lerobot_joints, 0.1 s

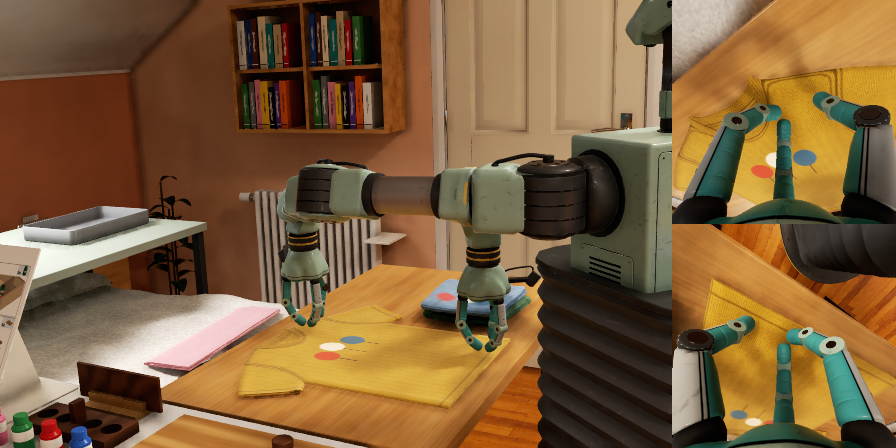R joints 79 -13 -94 98 -138 111 125, 316 164 28, 1 -2 -100, -65 76 -2, 30, tips 0 -45 146, 10 6 146, -10 6 147. L joints 90 44 -108 60 -106 88 -61, 600 407 28, 1 -2 -100, 64 -77 2, 30, tips 0 45 147, 10 -6 147, -10 -6 147. Torso joints 317. Base. Camera -899 885 558, 92 -34 -21, -35 -93 -5
{"right_j1.pos": 79.0, "right_j2.pos": -13.2, "right_j3.pos": -94.2, "right_j4.pos": 98.0, "right_j5.pos": -137.6, "right_j6.pos": 111.0, "right_j7.pos": 125.3, "right_grip.pos": 21, "right_thumb_x.pos": 0.0, "right_thumb_y.pos": -45.0, "right_thumb_z.pos": 146.3, "right_index_x.pos": 10.3, "right_index_y.pos": 6.0, "right_index_z.pos": 146.5, "right_middle_x.pos": -10.3, "right_middle_y.pos": 6.0, "right_middle_z.pos": 146.5, "left_j1.pos": 90.5, "left_j2.pos": 43.7, "left_j3.pos": -107.7, "left_j4.pos": 59.6, "left_j5.pos": -106.1, "left_j6.pos": 88.3, "left_j7.pos": -61.4, "left_grip.pos": 21, "left_thumb_x.pos": 0.0, "left_thumb_y.pos": 44.9, "left_thumb_z.pos": 146.5, "left_index_x.pos": 10.4, "left_index_y.pos": -6.0, "left_index_z.pos": 146.5, "left_middle_x.pos": -10.4, "left_middle_y.pos": -6.1, "left_middle_z.pos": 146.5, "t1.pos": 317.0, "forward.pos": 0.0, "left.pos": 0.0, "turn_left.pos": 0.0}

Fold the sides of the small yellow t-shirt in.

{"right_j1.pos": 78.0, "right_j2.pos": -12.6, "right_j3.pos": -94.2, "right_j4.pos": 98.1, "right_j5.pos": -137.7, "right_j6.pos": 110.1, "right_j7.pos": 125.2, "right_grip.pos": 21, "right_thumb_x.pos": 0.0, "right_thumb_y.pos": -45.0, "right_thumb_z.pos": 147.2, "right_index_x.pos": 10.6, "right_index_y.pos": 5.9, "right_index_z.pos": 146.7, "right_middle_x.pos": -10.6, "right_middle_y.pos": 5.9, "right_middle_z.pos": 146.7, "left_j1.pos": 90.0, "left_j2.pos": 43.1, "left_j3.pos": -108.1, "left_j4.pos": 59.4, "left_j5.pos": -106.7, "left_j6.pos": 88.1, "left_j7.pos": -60.8, "left_grip.pos": 21, "left_thumb_x.pos": 0.0, "left_thumb_y.pos": 44.3, "left_thumb_z.pos": 145.9, "left_index_x.pos": 9.7, "left_index_y.pos": -5.8, "left_index_z.pos": 146.8, "left_middle_x.pos": -9.7, "left_middle_y.pos": -5.8, "left_middle_z.pos": 146.8, "t1.pos": 317.1, "forward.pos": 0.0, "left.pos": 0.0, "turn_left.pos": 0.0}
